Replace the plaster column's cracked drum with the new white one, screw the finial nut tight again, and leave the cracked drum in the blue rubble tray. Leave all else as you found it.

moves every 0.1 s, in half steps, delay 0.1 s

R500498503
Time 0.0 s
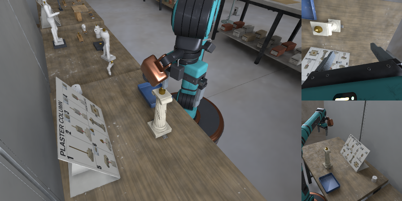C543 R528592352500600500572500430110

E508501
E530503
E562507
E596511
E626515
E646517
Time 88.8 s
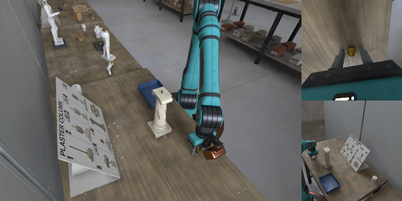C543 R560680357500600500590500544045

R501466503
R499452502
R499440502500500500503
R496426503
R496416505500500500504
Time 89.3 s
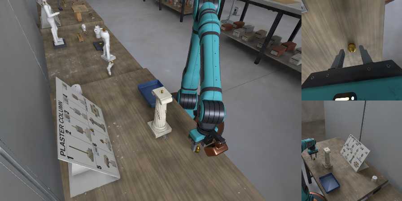C543 R560672357500600500590500544048

R493408510
R492404512500500500504
R488402514
R486400515500500500503
R483400516
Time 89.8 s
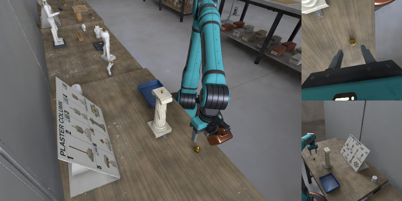C543 R558653359500600500590500544059

R483402516500500500504
R482400514
R482396514500500500504
R482396514
R482398514500500500503
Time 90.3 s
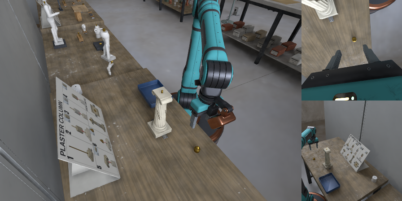C543 R555632362500600499590500544067

R480402514
R475408519502498501504
R466422528
R457440537500500500504
R445460546500500500500
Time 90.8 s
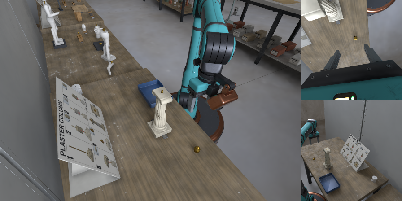C543 R549613365500600500589500545078

R436474553
R428486556
R423492555
R420496561
R419498564501500503503
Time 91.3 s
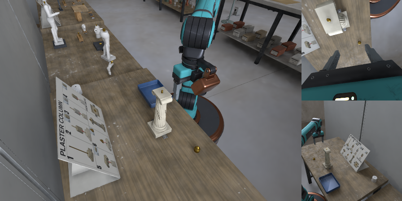C543 R535609376501600500589500545078

R422500562
R429504556
R444510546
R458518535500500500500
R473526522
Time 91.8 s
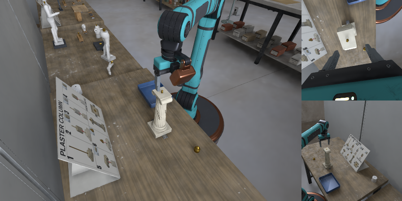C543 R520610387500600500589500545081

R487532513
R495536506
R498538504
R501536503
R501536503
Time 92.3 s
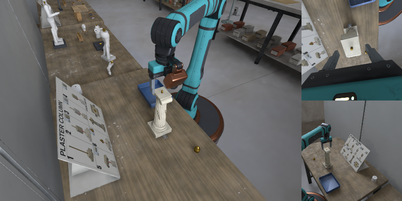C543 R517617389500600500589500545081

R503530504
R501524503
R502518501
R502510501
hold
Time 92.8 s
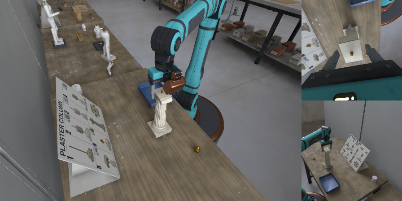C543 R517623389500600500589500545081

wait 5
R502500501
hold
hold
hold
R502498501500500500496
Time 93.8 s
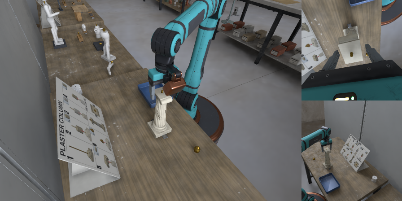C543 R518624389500600500589500545081

R501498498
R501498498500500500496
hold
R502498501499500502496
hold
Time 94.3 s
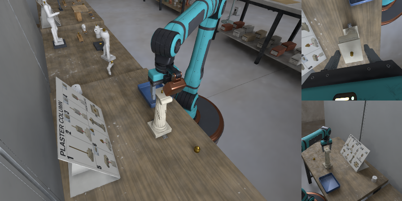C543 R518624389500600500589500545069

R501498503500500500496
hold
hold
hold
R502496501500500500496
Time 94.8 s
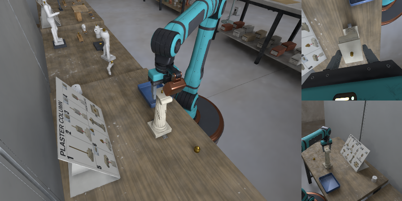C543 R518624389500600500589500545065

hold
R502498501499500502496
hold
R501498503500500500496
hold
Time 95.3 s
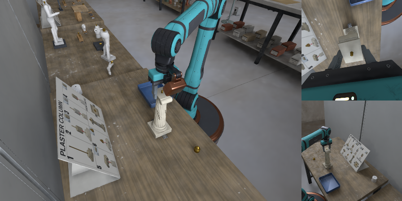C543 R518624389500600500589501545056

hold
hold
R502496501500500500496
R502494501
R502490501
R502486501
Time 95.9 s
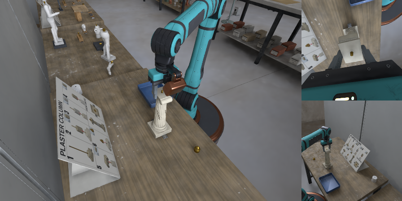C543 R518624389500600500589500545056

R502482501
R502480501
R502476501
R502474501
R501472503
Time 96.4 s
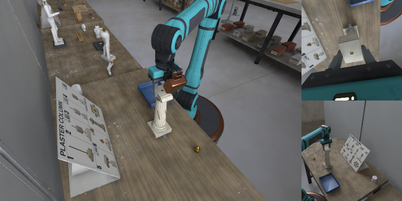C543 R518620389500600500589500545056

R501472503
R501474503
R502476501
R502476501
R502474501
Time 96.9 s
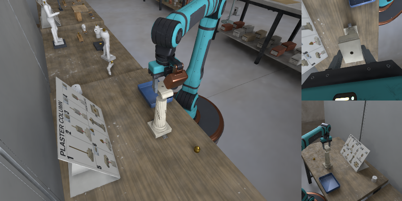C543 R518615389500600500589500545056

R501474503
R501474503
R501478503
R502482501
R502486501
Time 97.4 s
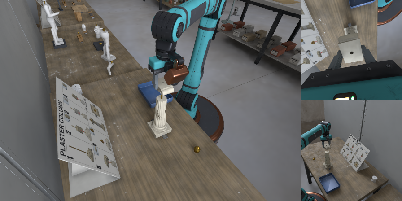C543 R518610389500600500589500545056

R502490501
hold
hold
R501496503
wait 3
R502494501
R503492499
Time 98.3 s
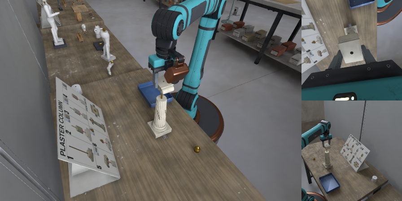C543 R518609389500600500589500545056

R505488494
R513488484
R519488471
R526490453
R534494437
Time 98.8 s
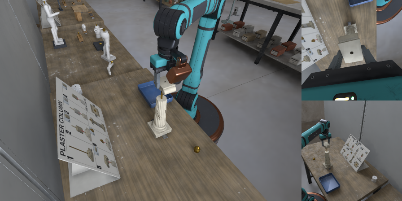C543 R520607384500600500589500545056

R540498424
R547502416
R550500413
R552502414
R550508418
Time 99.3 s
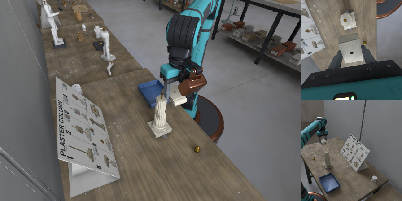C543 R529608367500600500589500545056

R548514421
R541526431
R533538443
R524556461
R517574475
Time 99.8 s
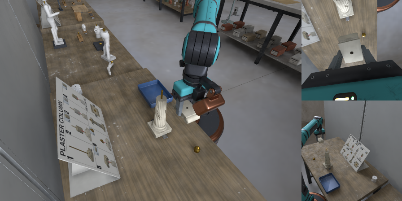C543 R537614353500600501589500545056

R511586483
R505594489
R503596490
R504594493
R504594491
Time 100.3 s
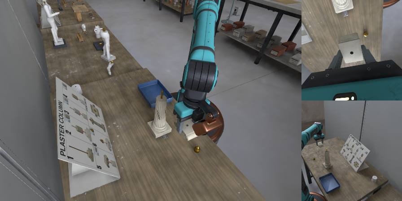C543 R539634349500600500589500545056

R506594492
R505592494
R504590496
R502582496
R502576496
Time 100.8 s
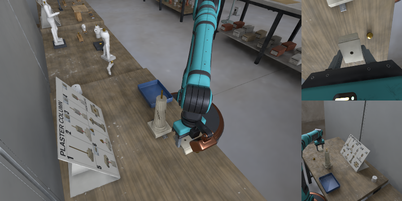C543 R540654348500600500589500545056

R501568498
R502562501
R501556503
R500552504
R500544504
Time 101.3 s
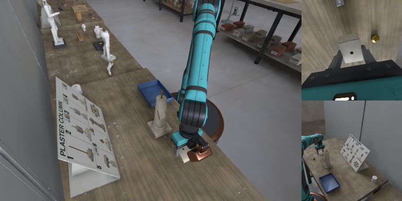C543 R540668347500600500589500545056

R499534502
R501522503
R500512500
R502506501
hold
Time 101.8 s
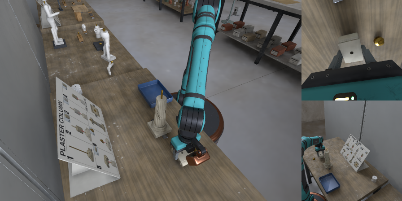C543 R540673347500600500589500545056

R501498503
hold
hold
R499496502
hold
hold
R499496502
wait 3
R498500504
R498502504
R498504504
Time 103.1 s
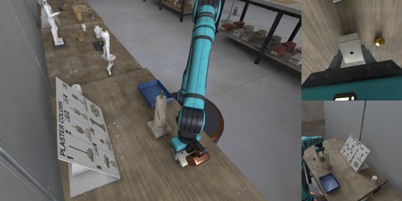C543 R540674347500600500589500545056

R501502503
R501502503
R501502503
R499502502
R499502502
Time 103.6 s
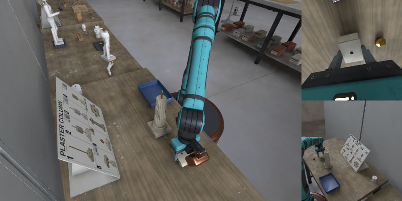C543 R540675347500600500589500545056

R499502502
R501502503
R501504503
R499504502
R499504502
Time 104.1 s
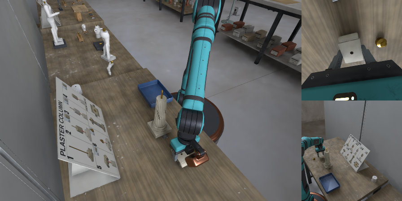C543 R540676347500600500589500545056

R499502502
R501502503
hold
R501502503
R501496503
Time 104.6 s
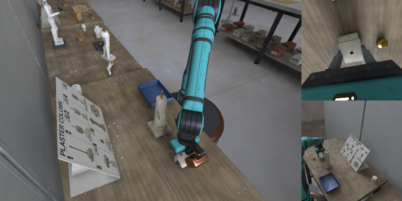C543 R540677347500600500589500545056

hold
hold
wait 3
R501498503499500502519
hold
hold
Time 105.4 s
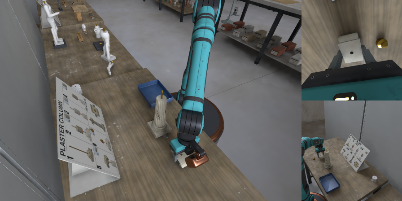C543 R540677347500600500589500545071

R499498502500500500500
hold
hold
R501492503
R501486503
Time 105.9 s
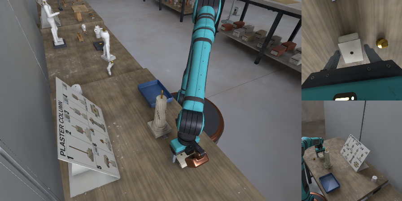C543 R540677347500600500589500545075

R501474503
R501464503
R499448502500502500500
R498438504500504500500
R497430505500510500500
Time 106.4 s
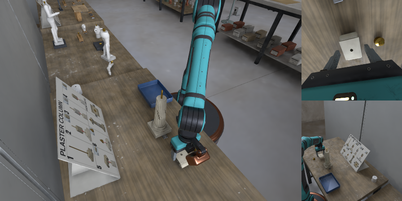C543 R540671347500600500590500544075

R497428510500516500500
R497424512500526500500
R493420515500532500500
R491416516500538500500
R490414518500540500500
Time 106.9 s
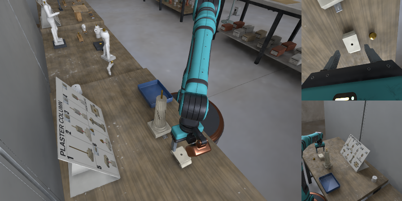C543 R539655349500600500595500530075

R493416519500540500500
R493418521500540500500
R495418521498540500500
R494418520500542500500
R495418518500542500500
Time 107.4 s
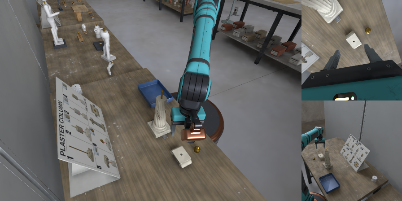C543 R537638353500600500600500501075

R494420518500540502500
R494420519500540502500
R491420520500540500500
R492420520500542500500
R489424522500542500500
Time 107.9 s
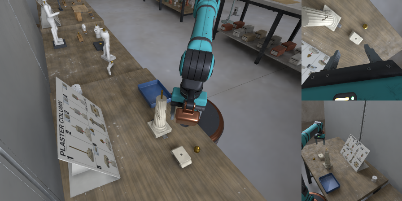C543 R536622356499600500596500471075

R489434529500540500500
R482448535500540500500
R478464546500540500500
R472476554500542500500
R468488562500542500500
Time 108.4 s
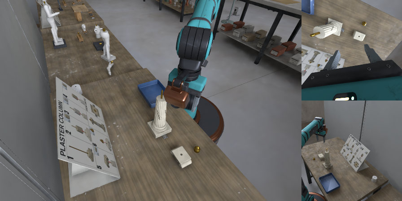C543 R532610363500600500583500444075

R467494568500542500500
R466496572500540500500
R465496571500540500500
R463496570501540501500
R464500567502540501500
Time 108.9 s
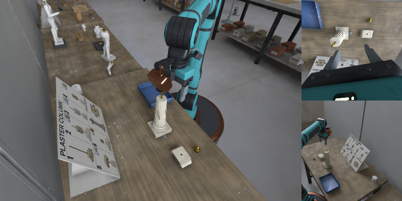C543 R525609376500600499563499422075

R469504561502536501500
R473508554500532500500
R480518542500526500500
R484526530499520502500
R491534518501516503500
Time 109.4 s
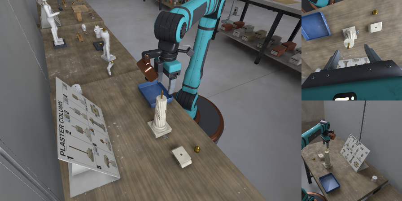C543 R519612388500600500542500409075

R496540509501512503500
R501544503502508501500
R500544500500506500500
R500544500500506500500
R499542502500508500500
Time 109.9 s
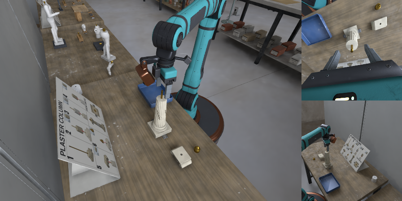C543 R518620389499600500535500406075

R501538503
R501530503500506500500
R502520501
R502512501
R502506501
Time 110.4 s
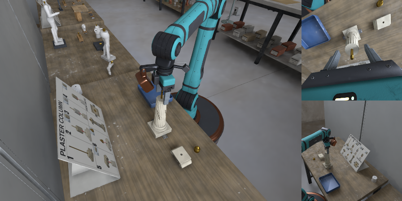C543 R518628389500600500531501405075

hold
hold
R501498503
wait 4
R504500501
hold
hold
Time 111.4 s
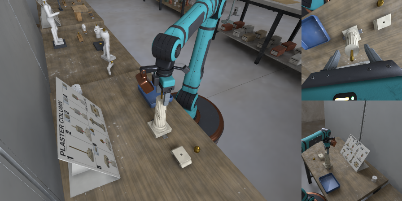C543 R518628389500600500531501405075

hold
R499498502500502500496
R499500502
R499504502498502499496
R499508502498500499496
